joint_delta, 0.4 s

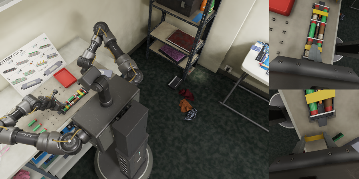R joints 109 22 -114 132 -66 3 109, 389 -162 889, 0 0 -100, 100 -3 0, 59. L joints 100 35 -108 124 -43 3 86, 433 77 907, -2 -54 -84, -100 4 -1, 0. Torso joints 674. Base. Camera -391 322 2172, 33 -43 -84, -79 -61 0

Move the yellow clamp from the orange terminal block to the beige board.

R498500499497500499497515 L494496496495499497498501 B500500500
